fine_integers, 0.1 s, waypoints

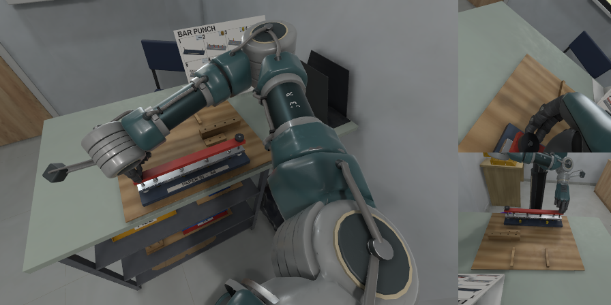R 488 -126 907, 0 0 -100, 93 -38 0, 20, tips 15 30 124, 23 65 126, 6 63 125, -10 43 56, -22 42 51. Base. Camera 103 -64 1348, 43 -48 -76, -75 -67 0
48806,-12581,90733,-26051,-17502,-36,1964,1527,2961,12416,2324,6538,12583,603,6311,12471,-994,4321,5594,-2186,4208,5093,0,0,0

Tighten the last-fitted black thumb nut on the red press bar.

48915,-12363,90651,-30137,-8963,17,487,2151,5996,11191,2131,4899,11933,547,5091,11893,-1005,4347,5583,-2149,4207,5093,-16,-30,3
